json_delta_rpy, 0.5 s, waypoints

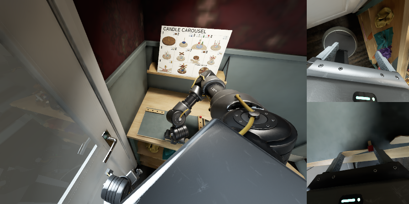R 295 -349 36, 23 -13 -97, -78 -62 -10, 88. L 253 -19 60, 13 -22 -97, 7 -97 23, 110. Base. Head -38 47. Camera 113 -50 748, 54 -42 -73, -62 -79 0

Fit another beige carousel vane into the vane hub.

{"right": {"position": {"x": 0.0, "y": 1.4, "z": 31.8}, "rotation": {"roll": 0.0, "pitch": 0.0, "yaw": -0.6}, "grip": 0.78}, "left": {"position": {"x": 0.0, "y": 0.3, "z": 0.1}, "rotation": {"roll": -0.1, "pitch": -0.3, "yaw": -0.3}}, "base": {"forward": -0.2, "left": -0.1, "turn_left": 0.0}}
